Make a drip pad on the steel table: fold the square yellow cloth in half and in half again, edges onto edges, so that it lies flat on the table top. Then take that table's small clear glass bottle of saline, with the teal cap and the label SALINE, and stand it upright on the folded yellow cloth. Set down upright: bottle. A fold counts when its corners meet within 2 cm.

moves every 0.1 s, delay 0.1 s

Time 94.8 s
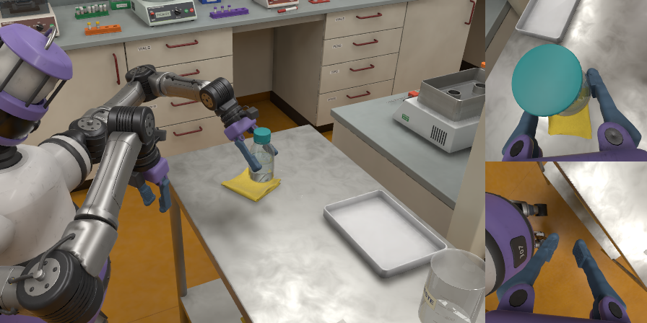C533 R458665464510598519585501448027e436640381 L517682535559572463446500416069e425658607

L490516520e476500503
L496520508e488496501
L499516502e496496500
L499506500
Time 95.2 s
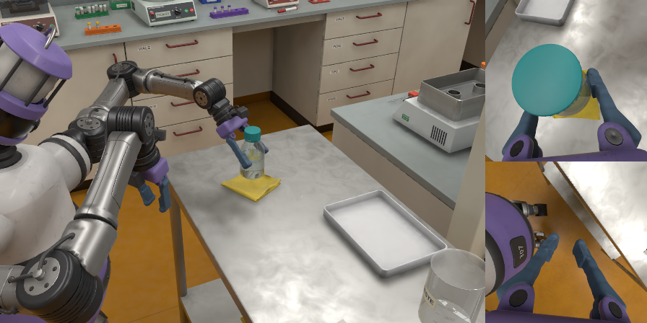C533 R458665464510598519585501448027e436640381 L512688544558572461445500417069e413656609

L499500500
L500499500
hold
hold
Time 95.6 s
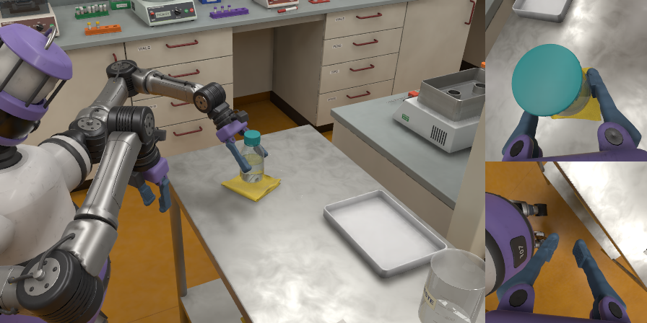C533 R458665464510598519585501448027e436640381 L512690544558572462445500417069e412656608

L500506501
L500512501500500501500
L500511501
L500507500
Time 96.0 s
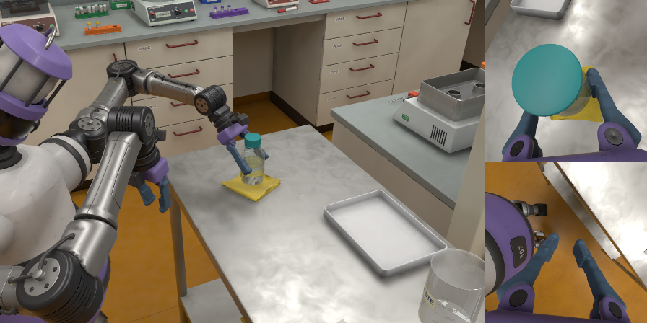C533 R458665464510598519585501448027e436640381 L512693544558572462445500417069e413655608

L499506500
L499505500
hold
L500500500
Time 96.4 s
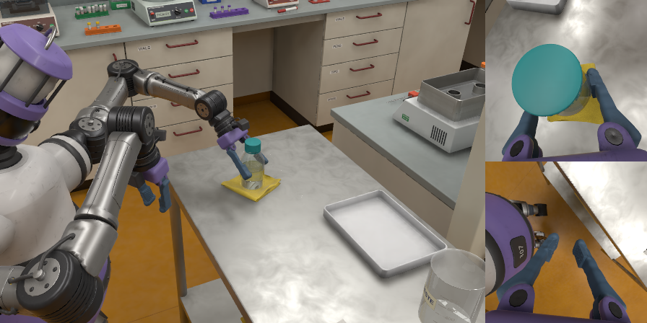C533 R458665464510598519585501448027e436640381 L512697544557572462445500417069e413655608

hold
hold
L500500500500500500526
hold
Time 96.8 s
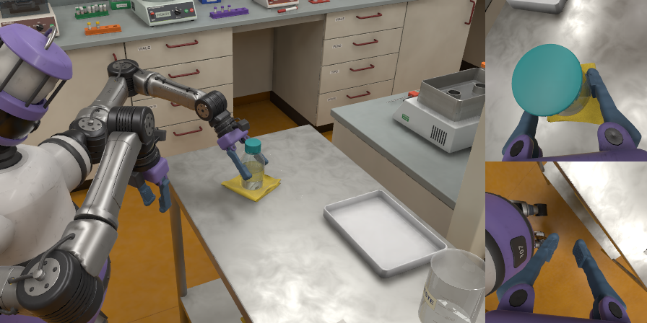C533 R458665464510598519585501448027e436640381 L512697544557572462445500417069e413655608

hold
hold
L498498501500500500503
L492490505
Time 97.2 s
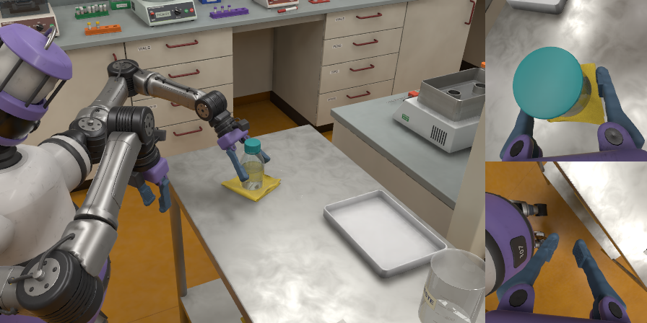C533 R458665464510598519585501448027e436640381 L512697544558572462445500417095e413655608

L485481510
L482477512
L482475512e478502500
L480470513e476504500
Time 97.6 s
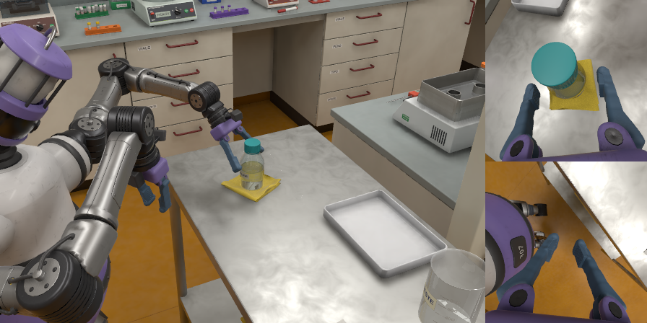C533 R457665464510598519585501448027e436640381 L507690548558572462445500417098e405654609

L478464515e476503499
L477462516e480503498
L479464514
L487477509
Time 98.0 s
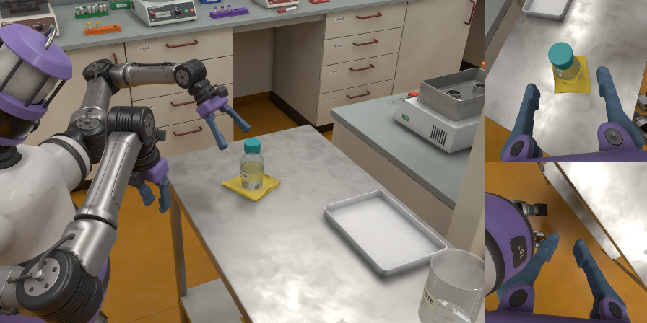C533 R457665464510598519585501448027e436640381 L497675554558572462445500417098e395656608

L495490504
L499497501
hold
hold
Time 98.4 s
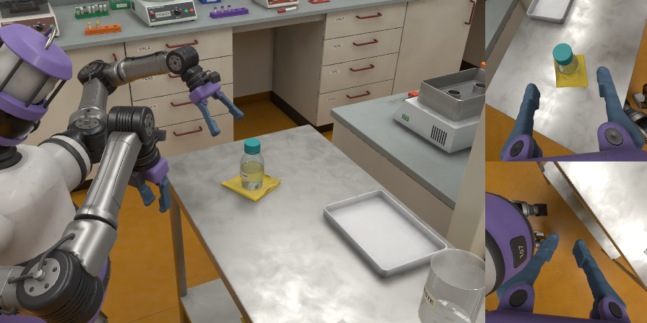C533 R458665464510598519585501448027e436640381 L493668557558572462445500417098e392656608

hold
hold
hold
hold
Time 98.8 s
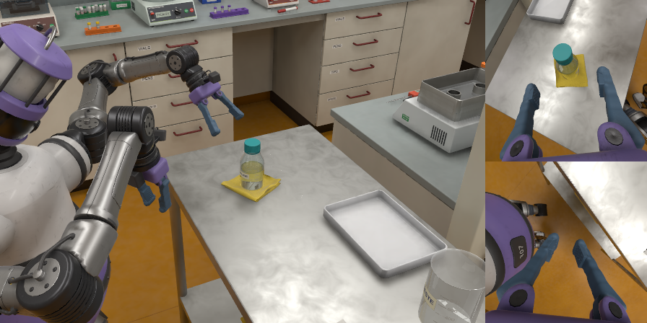C533 R458665464510598519585501448027e436640381 L493668557558572462445500417098e392656608

hold
hold
hold
hold
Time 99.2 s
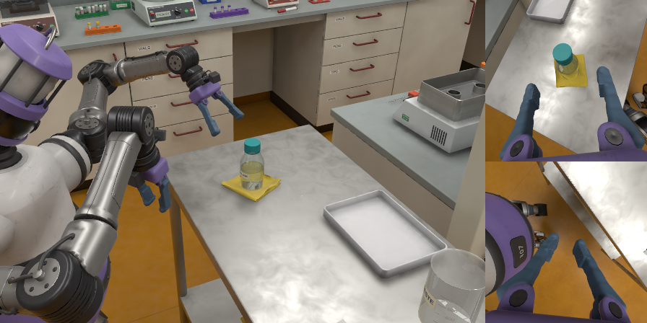C533 R458665464510598519585501448027e436640381 L493668557558572462445500417098e392656608

done
